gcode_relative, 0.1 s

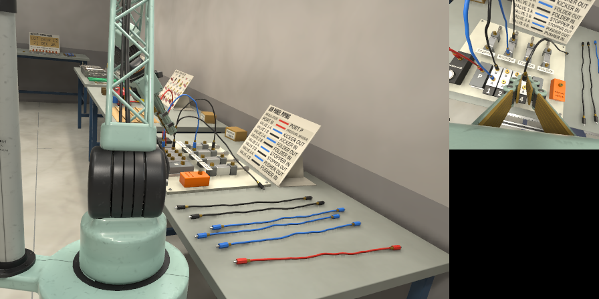R 761 38 180, 25 -50 -83, -82 -56 9, 13. Base. Camera -617 -176 534, 96 -1 -29, 3 -99 13

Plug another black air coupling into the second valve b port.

G91 G1 X19.3 Y-1.3 Z-10.6 A-1.5 B-2.2 C0.5 S0.0
